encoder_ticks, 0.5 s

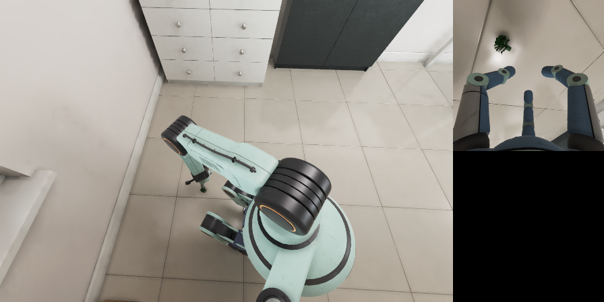R joints 8 89 85 25 -21 30, 380 -117 144, 18 -21 -96, 45 -85 27, 52, tips 0 -34 147, 29 17 146, -29 17 147. Torso joints 5. Base. Head -60 62. Camera 57 154 1235, 23 -41 -88, -87 -50 0
2141,3057,3011,2327,1807,2385,52,0,-34,147,29,17,146,-29,17,147,5,0,0,2048,1365,2754

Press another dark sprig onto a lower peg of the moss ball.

2090,3113,2992,2313,1747,2542,51,0,-34,147,29,17,146,-29,16,147,5,0,0,2048,1367,2753
